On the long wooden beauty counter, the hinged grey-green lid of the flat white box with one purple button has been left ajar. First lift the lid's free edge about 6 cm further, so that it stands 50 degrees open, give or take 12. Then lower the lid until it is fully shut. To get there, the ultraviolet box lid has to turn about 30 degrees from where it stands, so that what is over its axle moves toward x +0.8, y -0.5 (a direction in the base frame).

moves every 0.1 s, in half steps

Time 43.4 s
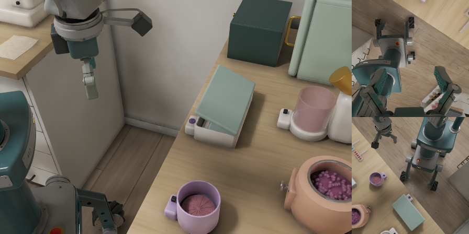C544 R468594376500600500519500402070

R498498499500500500482
R505502512496494498500
R514508533494486494500
R523516554491480491500
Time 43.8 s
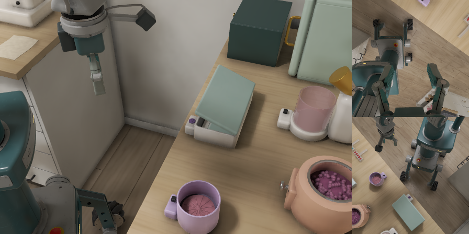C544 R470596380503600497526496403052

R530524569490478490500
R535528581490476490500
R538532585487476491500
R541534584488476489500
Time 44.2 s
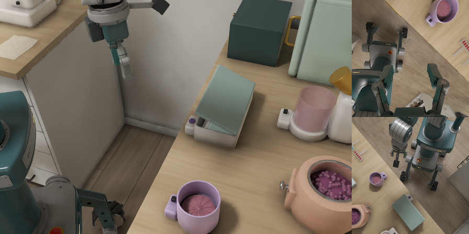C544 R479603398511599488542485411052

R544532581490476490500
R543534579490476490500
R541536579490476490500
R542538578490476490500
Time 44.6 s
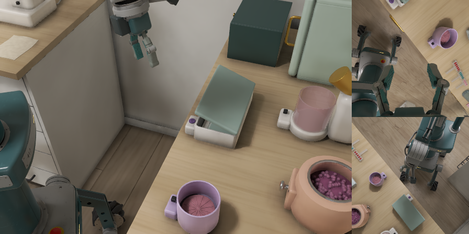C544 R488611416521596483556474422052

R544538574490476490500
R545540572491474488500
R546544573489474487500
R550548571488476489500
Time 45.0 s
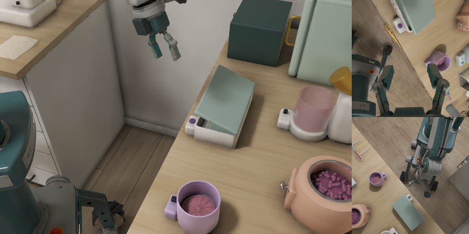C544 R499621433532592479567462437052

R551552569490476490500
R554556564490476490500
R556560556488476489500
R553560541488474489500
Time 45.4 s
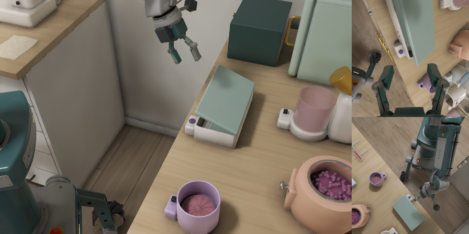C544 R511634447543588478575452454052

R547558523490474490500
R536550509491478491500
R528538499491482491500
R516520495495488493500
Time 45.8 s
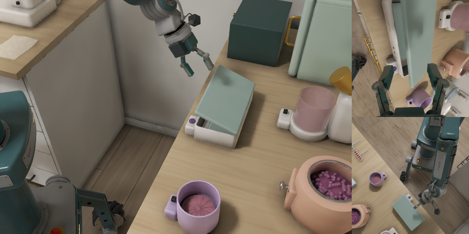C544 R518645449551583479577445469052

R505506496
hold
hold
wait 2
R498496495
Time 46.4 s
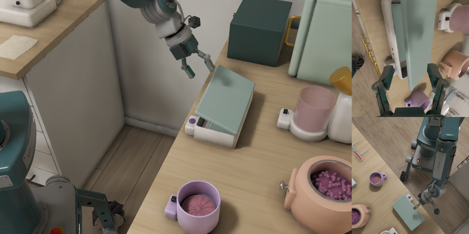C544 R519645449552583480577444470052

R498494495
R498494495
hold
hold
hold
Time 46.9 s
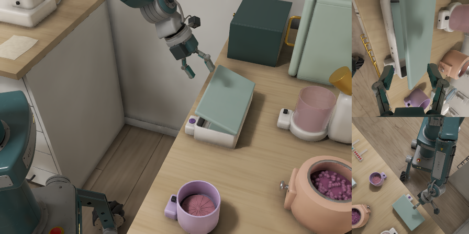C544 R519645448552583480577444470052

R516520491
R534542484
R535546483
R527538485
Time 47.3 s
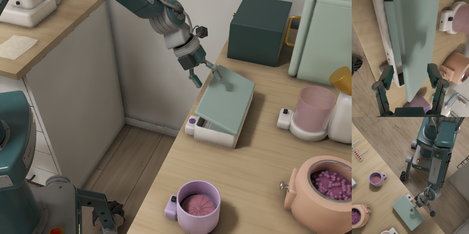C544 R524652446552583480577444470052

R523530487
R519520490
R514496492
R508474493
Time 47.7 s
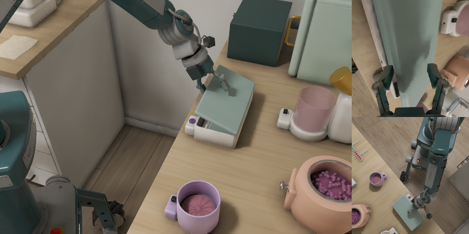C544 R529657444552583480577444470052

R512460495
R518452492
R523452487
R524456486
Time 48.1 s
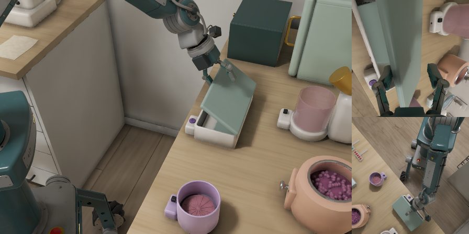C544 R533648443552583480577444470052

R520464488
R516470491
R508482493
hold
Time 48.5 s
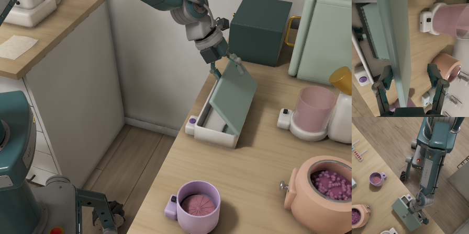C544 R536642441552583480577444470052

R499496497
hold
R496498500
R484508505
R469520510
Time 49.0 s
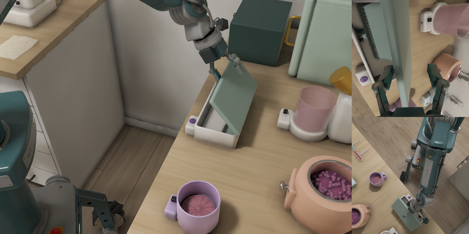C544 R535643442552583480577444470052

R460532515
R456542517
R457546515
R458544514
